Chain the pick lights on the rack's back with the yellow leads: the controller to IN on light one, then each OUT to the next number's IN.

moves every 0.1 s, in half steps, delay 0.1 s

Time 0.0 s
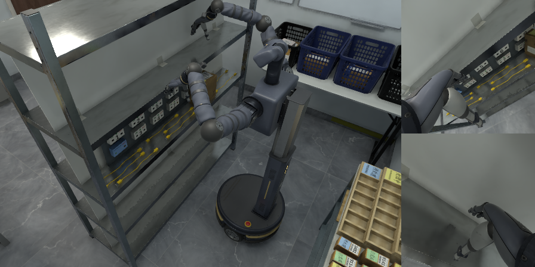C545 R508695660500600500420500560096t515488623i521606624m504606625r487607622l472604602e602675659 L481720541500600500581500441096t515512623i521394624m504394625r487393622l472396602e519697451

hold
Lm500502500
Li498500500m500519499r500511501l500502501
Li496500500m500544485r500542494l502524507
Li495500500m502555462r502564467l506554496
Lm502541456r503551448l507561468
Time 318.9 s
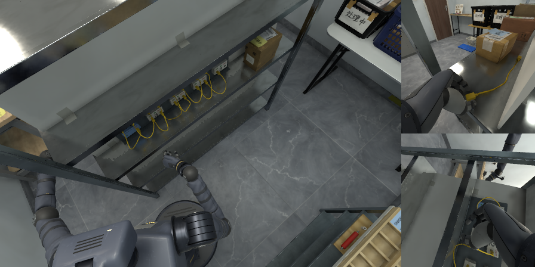C568 R442767328489557581401500487014t515526625i515567625m506544574r490540566l479539560e507773235 L315780350556583505511499401014t515473625i515432625m507456574r490460566l479461560e312732248

hold
Lt499500500
hold
Lt499494500i500505500
hold
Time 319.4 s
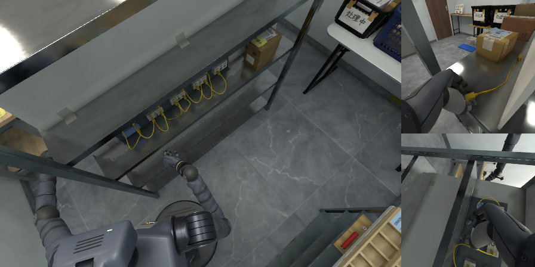C568 R442767328489557581401500487014t515526625i515567625m506544574r490540566l479539560e507773235 L315780350556583505511499401014t516473625i515432625m507456574r490460566l479461560e312732248

Li500505500
Lt498494500i500505500
L500498498t498494500i500505500
L500490498i501506500
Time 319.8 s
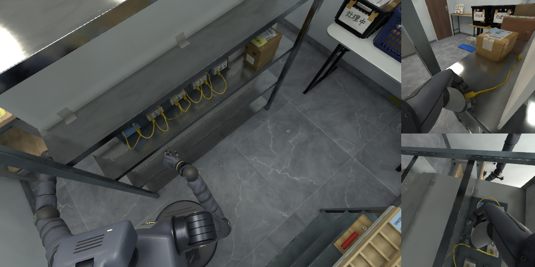C568 R442767328489557581401500487014t515526625i515567625m506544574r490540566l479539560e507773235 L315780350556583505511499401005t516467625i515439626m507456574r490460566l479461560e312732248

L493482495t500494498i501506498
L486478488t502484494i503516494m500500498r500500498l500500498
L483476485t503483493i503516493m500500497r500500497
L481476483t502486495i502513495l501500497
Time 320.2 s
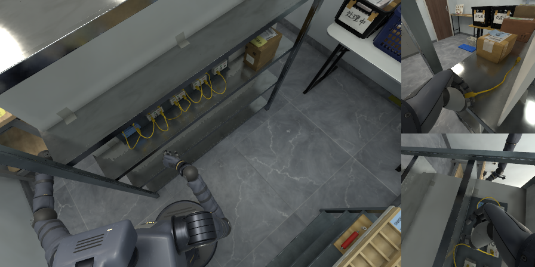C568 R442767328489557581401500487014t515526625i515567625m506544574r490540566l479539560e507773235 L312776347556583505511499401002t515465625i516440625m507456572r490460564l479461558e310731245

L486482488m500500497r500500497
Lm500500497r500500497l501499497
Lt502487496m500500497
L500500500m500500497r500500497l500500498
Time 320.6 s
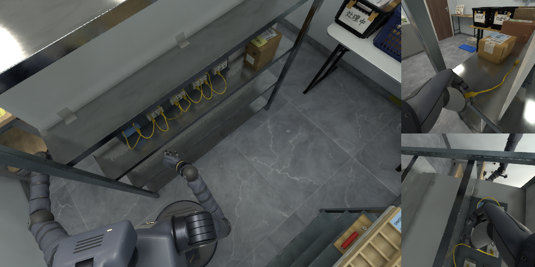C568 R442767328489557581401500487014t515526625i515567625m506544574r490540566l479539560e507773235 L311774346556583505511499401002t516465624i516440625m507456569r491460561l480461556e309730244

Lm500500497l500500498
Lm500500497r499500497l500500498
hold
L500500498m500500497r499499498l500499498
